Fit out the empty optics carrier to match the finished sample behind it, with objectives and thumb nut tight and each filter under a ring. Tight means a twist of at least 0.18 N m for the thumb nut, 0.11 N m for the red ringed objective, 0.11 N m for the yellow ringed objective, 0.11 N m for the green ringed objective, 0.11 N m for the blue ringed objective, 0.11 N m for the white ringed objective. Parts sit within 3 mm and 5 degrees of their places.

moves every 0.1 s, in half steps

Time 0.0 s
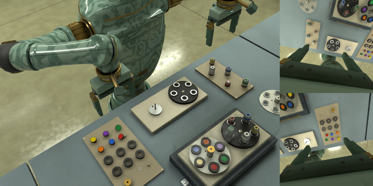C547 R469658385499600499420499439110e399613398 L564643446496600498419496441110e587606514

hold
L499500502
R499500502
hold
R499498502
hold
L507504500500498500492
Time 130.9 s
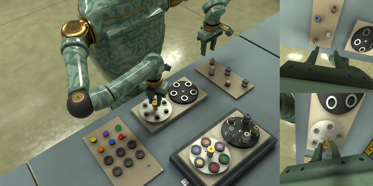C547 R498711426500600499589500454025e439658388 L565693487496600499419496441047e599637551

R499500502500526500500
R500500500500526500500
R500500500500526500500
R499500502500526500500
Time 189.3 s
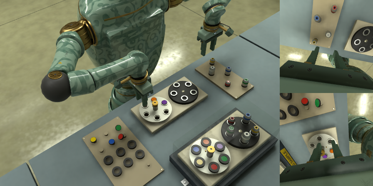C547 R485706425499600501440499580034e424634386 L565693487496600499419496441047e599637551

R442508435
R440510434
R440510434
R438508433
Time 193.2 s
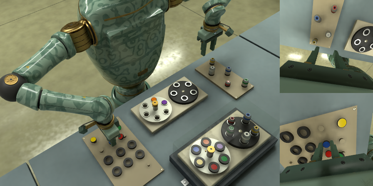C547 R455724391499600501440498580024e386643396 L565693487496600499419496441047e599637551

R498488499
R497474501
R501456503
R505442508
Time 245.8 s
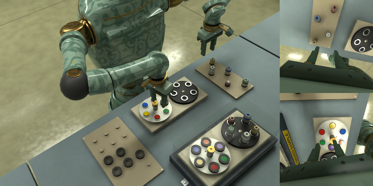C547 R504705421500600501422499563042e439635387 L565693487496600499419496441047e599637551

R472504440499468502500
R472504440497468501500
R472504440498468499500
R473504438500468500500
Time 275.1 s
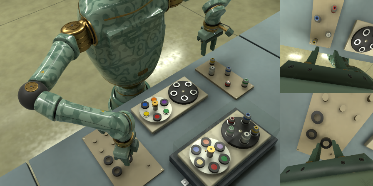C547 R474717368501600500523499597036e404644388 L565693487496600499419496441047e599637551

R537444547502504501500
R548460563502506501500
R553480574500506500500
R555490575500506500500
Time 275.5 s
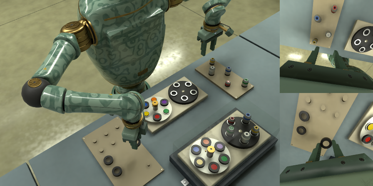C547 R483708380500600500526500596036e410641387 L565693487496600499419496441047e599637551

R553490574502508501500
R553492574502508501500
R553494574501506498500
R553494574501506498500
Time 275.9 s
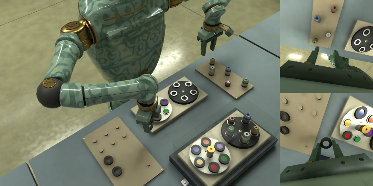C547 R495707396500600501532499595036e423641386 L565693487496600499419496441047e599637551

R554494572501506498500
R554492572500506500500
R552492571500506500500
R547500565501506498500
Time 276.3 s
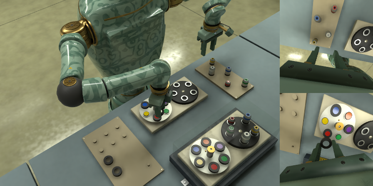C547 R507705412500600501536500593036e439642387 L565693487496600499419496441047e599637551

R538510552503506499500
R524524534
R512534519
R502534511
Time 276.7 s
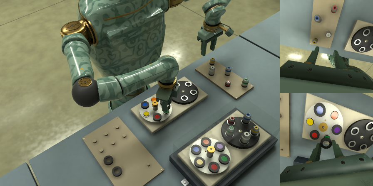C547 R512710420500600502539498592036e447646388 L565693487496600499419496441047e599637551

R500528504
R499522502
R500516500
R500510500
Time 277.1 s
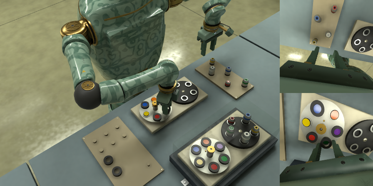C547 R513715421500600502539498592036e448649389 L565693487496600499419496441047e599637551

R500506500
hold
hold
R500500500
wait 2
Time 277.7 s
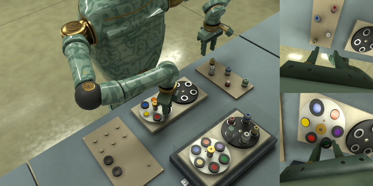C547 R513717420500600502539498592036e448649389 L565693487496600499419496441047e599637551

hold
R497500501
hold
R497500501
R497502501
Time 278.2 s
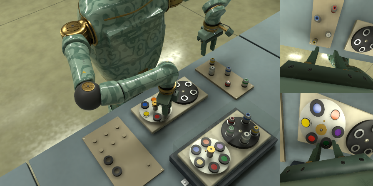C547 R512717420500600502539498592036e447650389 L565693487496600499419496441047e599637551

hold
R500502500
R500502500
hold
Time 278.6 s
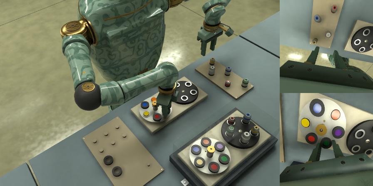C547 R512717420500600502539498592036e447650389 L565693487496600499419496441047e599637551

R499502502
hold
hold
R500500500
R500502500
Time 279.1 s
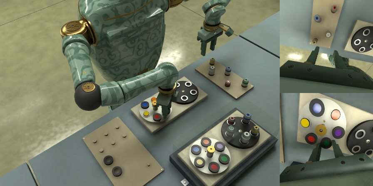C547 R512718420500600502539498592036e447650389 L565693487496600499419496441047e599637551

hold
R500502500
R499502502
hold
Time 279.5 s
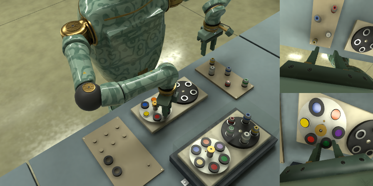C547 R512719420500600502539498592036e447651389 L565693487496600499419496441047e599637551

hold
R500500500
R500502500
hold
R499502502
hold
R500504500
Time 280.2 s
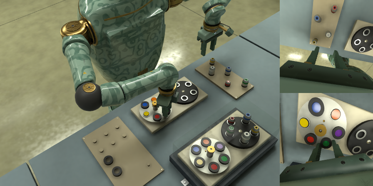C547 R512719420500600501539499592036e448651389 L565693487496600499419496441047e599637551

R500502500500500500500
hold
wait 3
R497500501
hold
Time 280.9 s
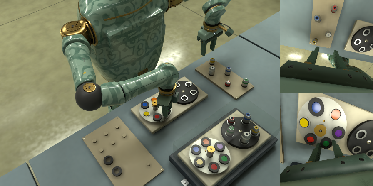C547 R512719420500600501539499592036e448651389 L565693487496600499419496441047e599637551

R499498502
hold
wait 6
R499496502500500500514
R499496502500500500505
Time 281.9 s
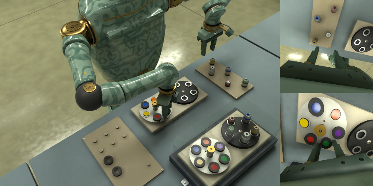C547 R512719421500600501539499592050e448651389 L565693487496600499419496441047e599637551

hold
R498500499
R498494499
R500484500
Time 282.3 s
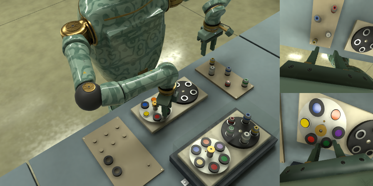C547 R512718420500600501539499592041e448650389 L565693487496600499419496441047e599637551

R500466500
R500448500
R489446488500496500500
R470454465500488500500
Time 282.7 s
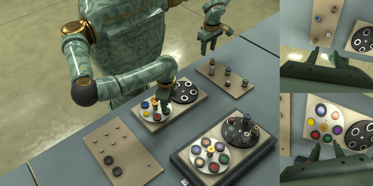C547 R511708418500600501536499593041e446644388 L565693487496600499419496441047e599637551

R454472445500480500500
R446490435500476500500
R446502433502476501500
R445506430500476500500
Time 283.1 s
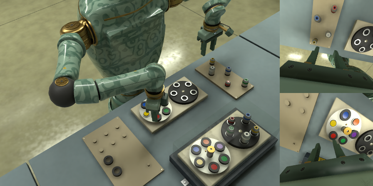C547 R500706404500600502520498598041e431641386 L565693487496600499419496441047e599637551

R445506430500476500500
R444502431499476502500
R441502432499474502504
R443504433500474500500
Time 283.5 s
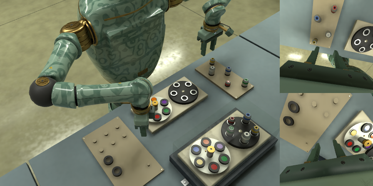C547 R487707389500600502500498600045e416639386 L565693487496600499419496441047e599637551

R441506432500476500500
R440506434499476502500
R442506435499476502500
R443504436498476499500
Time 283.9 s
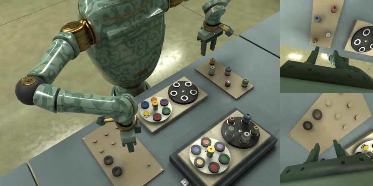C547 R475708375500600502482498598045e405639388 L565693487496600499419496441047e599637551

R443504433498474499500
R441506432499474502503
R449518439499478502500
R461532454500484500495
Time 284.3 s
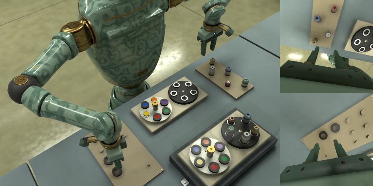C547 R463712362500600502465498594047e397640391 L565693487496600499419496441047e599637551

R475542472500490500500
R486544489
R495540497
R500532500
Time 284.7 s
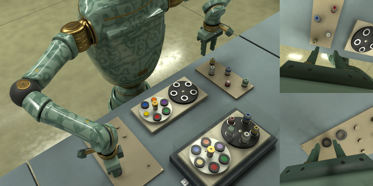C547 R461721359499600502462498593043e397644391 L565693487496600499419496441047e599637551

R502524501e507502497
R501518503
R502512501
R502508501
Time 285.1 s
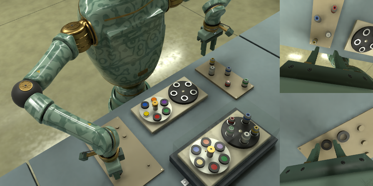C547 R461725359499600502463498593043e398645390 L565693487496600499419496441047e599637551

R500504500
hold
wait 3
R501502503
R501504503500500500493
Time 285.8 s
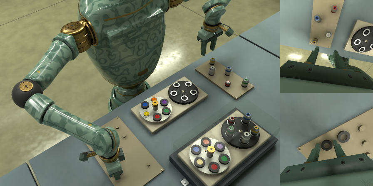C547 R461725359499600502463498593043e399645390 L565693487496600499419496441047e599637551

hold
R500500500500500500493
hold
hold
hold
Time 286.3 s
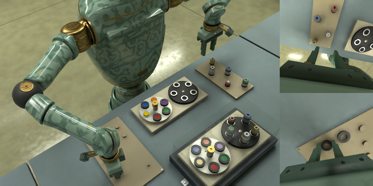C547 R461726359499600502463498593035e399645390 L565693487496600499419496441047e599637551

R500486500500500500493
R499472502500500500504
R500456504
R504444509500498500500
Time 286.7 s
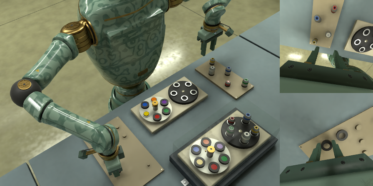C547 R461720359499600501463498593035e398643390 L565693487496600499419496441047e599637551

R512440529500496500500
R522448552500494500500
R532466570500492500500
R537482580500490500500
